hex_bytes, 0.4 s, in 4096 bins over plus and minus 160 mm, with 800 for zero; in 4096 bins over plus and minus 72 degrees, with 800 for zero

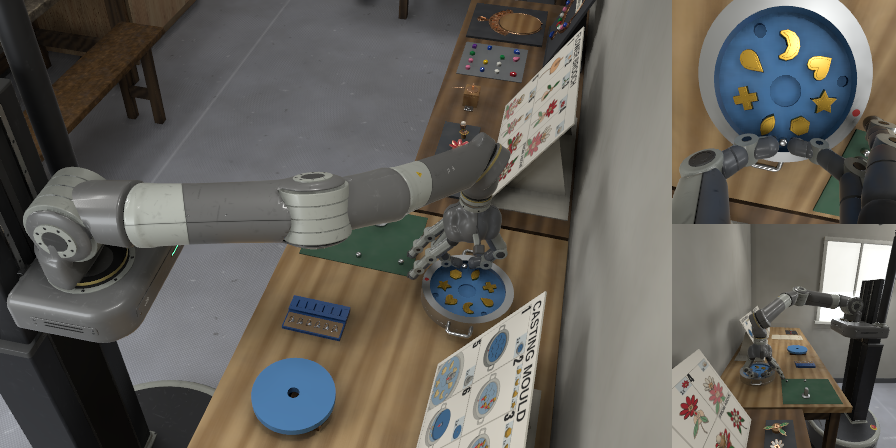R 257 1091 1018, 0 100 0, -100 0 6, 10, tips 0 -19 158, 30 108 170, 0 15 160, -30 108 169. Camera 1122, -1 69 72, 100 1 0

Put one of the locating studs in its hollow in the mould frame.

7F981C76380280081CEAB8007E67FB800800800800800800800800800
